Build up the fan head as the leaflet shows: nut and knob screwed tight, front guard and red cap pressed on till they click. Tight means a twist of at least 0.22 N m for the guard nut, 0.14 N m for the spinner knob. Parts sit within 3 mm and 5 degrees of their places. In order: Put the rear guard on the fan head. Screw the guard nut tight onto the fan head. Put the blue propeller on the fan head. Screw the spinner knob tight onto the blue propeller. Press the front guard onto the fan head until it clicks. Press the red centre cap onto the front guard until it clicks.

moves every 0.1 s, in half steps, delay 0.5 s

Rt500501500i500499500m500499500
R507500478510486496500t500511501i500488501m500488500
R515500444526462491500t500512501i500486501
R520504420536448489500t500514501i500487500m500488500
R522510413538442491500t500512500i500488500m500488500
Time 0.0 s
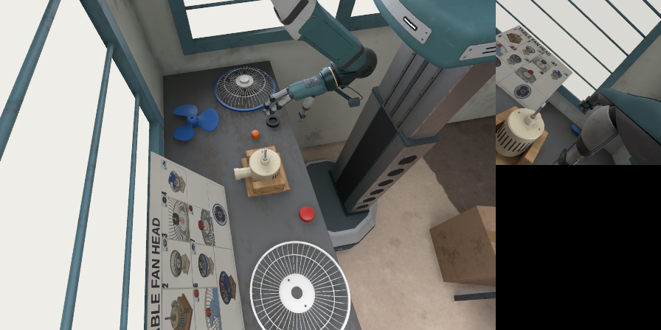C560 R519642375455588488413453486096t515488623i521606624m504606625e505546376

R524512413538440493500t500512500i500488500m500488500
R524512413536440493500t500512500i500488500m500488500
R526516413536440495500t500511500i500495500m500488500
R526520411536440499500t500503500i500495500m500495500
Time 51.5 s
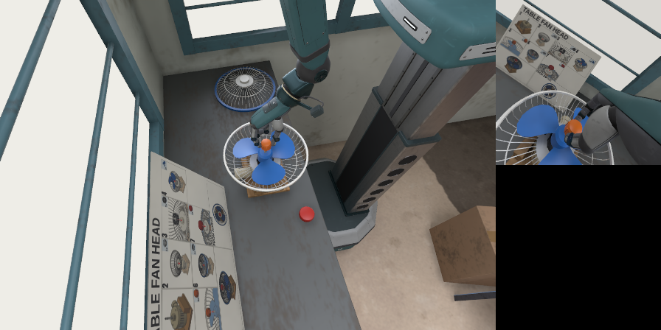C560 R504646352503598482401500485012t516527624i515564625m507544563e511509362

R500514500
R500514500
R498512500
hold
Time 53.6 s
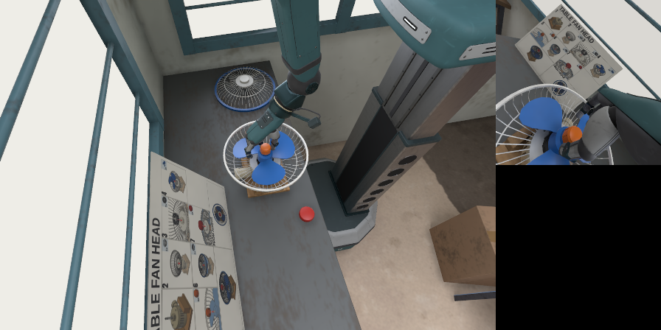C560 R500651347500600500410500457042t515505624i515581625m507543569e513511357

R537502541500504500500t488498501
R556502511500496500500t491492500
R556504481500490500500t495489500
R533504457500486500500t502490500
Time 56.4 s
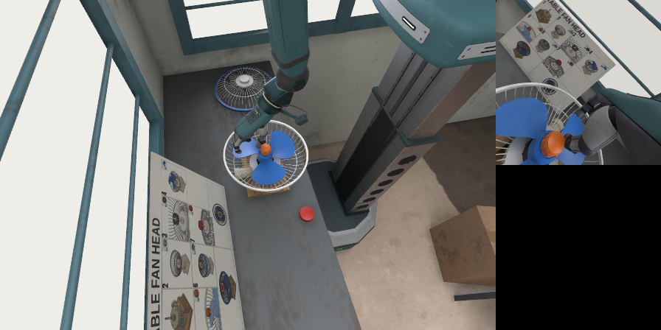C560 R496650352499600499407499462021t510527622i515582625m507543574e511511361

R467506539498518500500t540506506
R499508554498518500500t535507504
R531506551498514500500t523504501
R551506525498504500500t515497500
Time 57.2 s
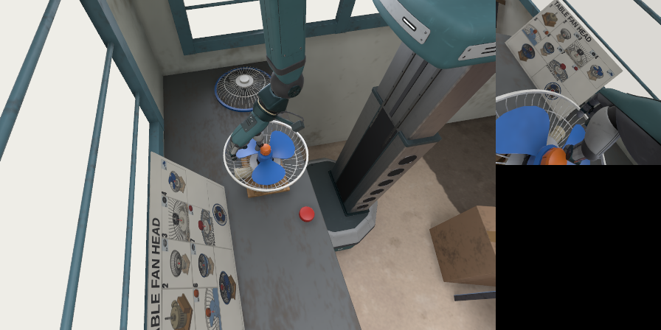C560 R493651351500600500407500463024t517524623i515582625m507543574e511510362

Rt500455502
Rt491472499
R500502502504494504500t491503500
R514500498520466516500t491515501
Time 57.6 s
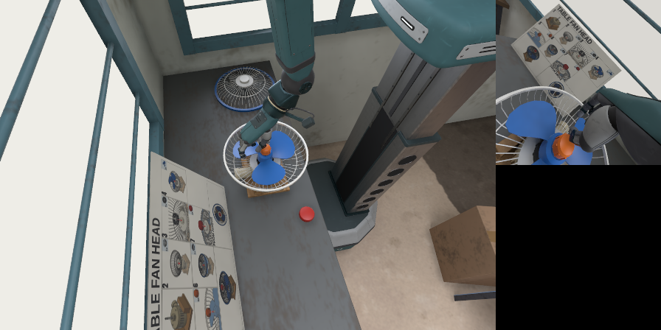C560 R497650349499600499409499459009t522538619i515582625m507543574e512510359

R528500501535436533500t494516501
R528502503545424541500t496509500
R518506500543428539500
R508506498527456525500
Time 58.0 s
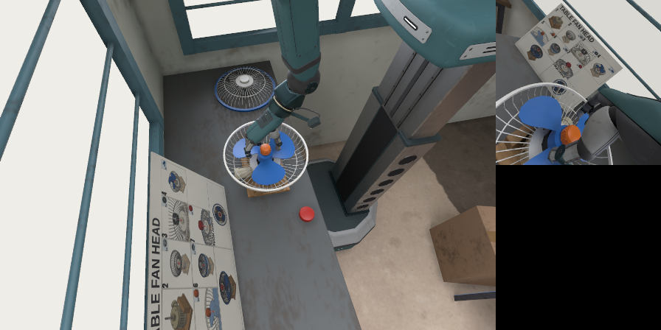C560 R500652351499600501409499458053t522495623i515582625m507543574e512512359

hold
hold
R500500502500500500500
hold
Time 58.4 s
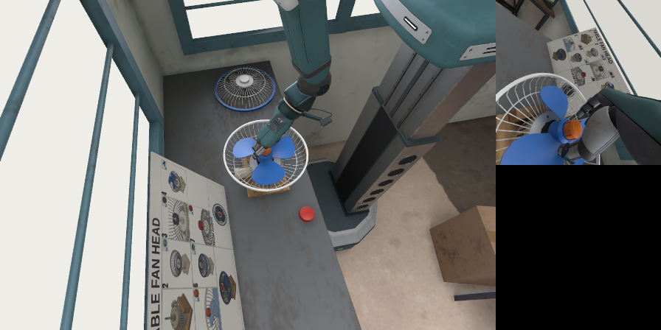C560 R504652352471594520438497422038t516510624i515582625m507543574e513518354

hold
hold
hold
R488494498477536479500
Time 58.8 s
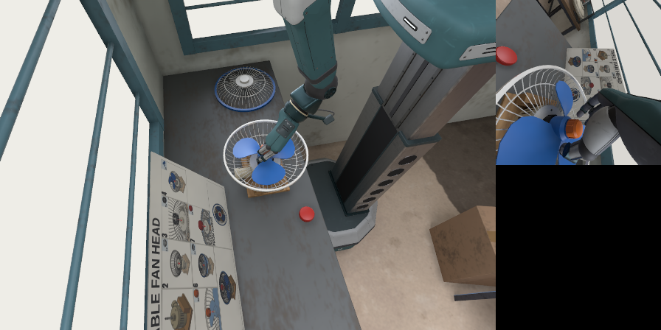C560 R504652352461589523448500415037t515511624i515582625m507543574e513519354

R478492495455570459500
R478494499453578457500
R482496500461568465500
R487498478479536479500
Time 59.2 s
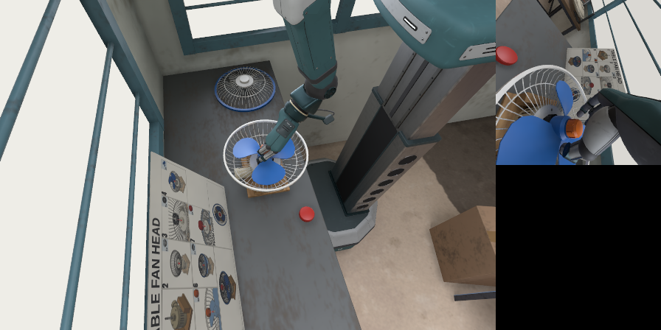C560 R504652352461589523448500414037t515511624i515582625m507543574e513519354

R485498458492504492500
R469498463
R452498485500502500500t500504500
R454500519500508500500
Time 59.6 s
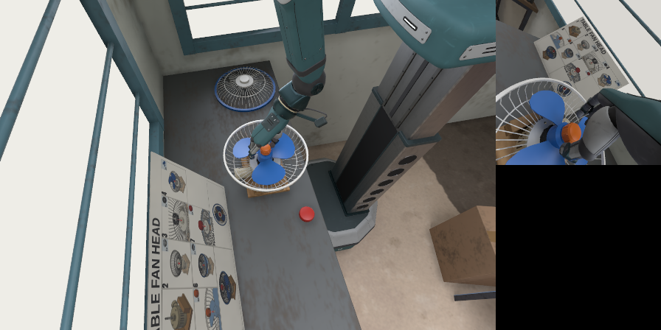C560 R501651350497600503411498454037t515511624i515582625m507543574e512512359

R469502543500512502500t496505500
R503502552500510502500t492500500
R533504545500506500500t492496500
R552504515502498500500t494492501
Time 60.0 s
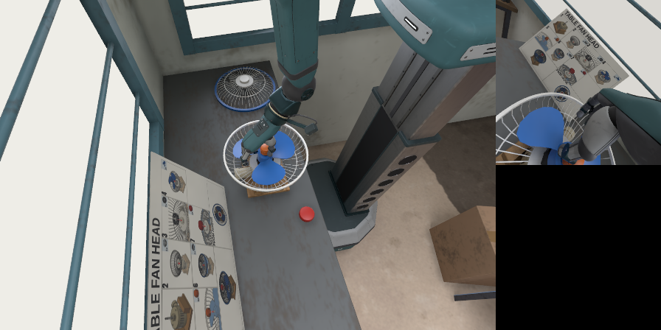C560 R494651344501600500409500458038t521510624i515582625m507543574e513510357

R554504483502488500500t499489501
R533502459502484500500t504489501
R501502448500486500500t508494501
R471500461t508500501
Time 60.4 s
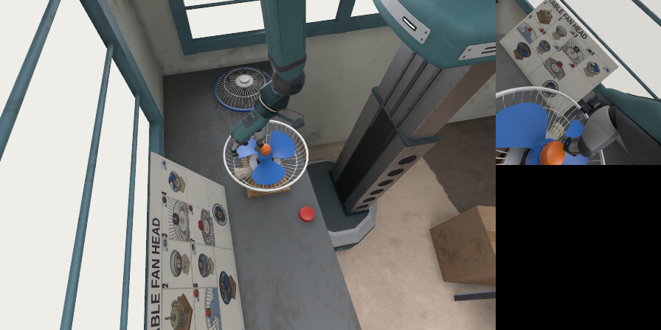C560 R493651352500600499406500465027t513521623i515582625m507543574e511511363

R452500487500502502500t507505501
R454500519500510502500t502508500
R469500543500514500500t496510500
R499502550500510500500t491507500
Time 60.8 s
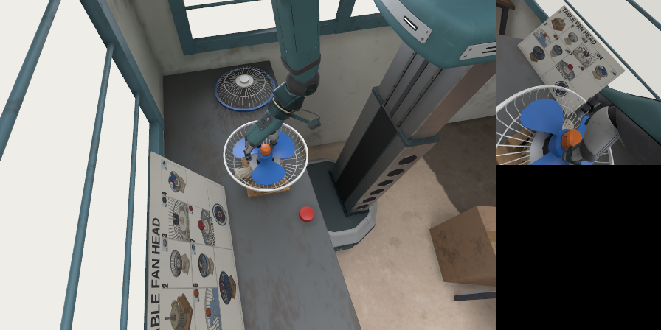C560 R500652346500600500410500456044t510504624i515582625m507543574e513511357

R527502545500506500500t488499500
R517502528502504500500t489493500
R498504514504496504500t493488500
R508502500522464517500t498493500
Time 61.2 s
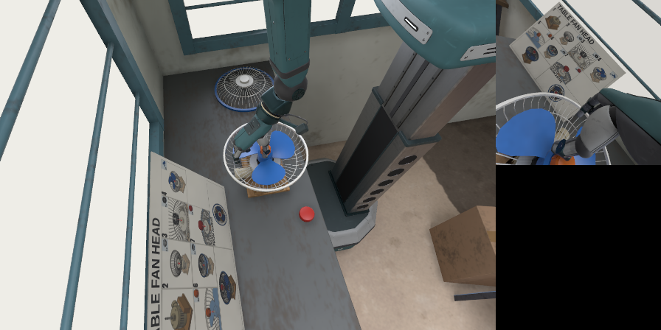C560 R491651348500600499407500462034t528514624i515582625m507543574e512511361

R538502493539432531500t501498500
R564502486545416539500t503500500
R575504480545416539500
R548504485529448525500
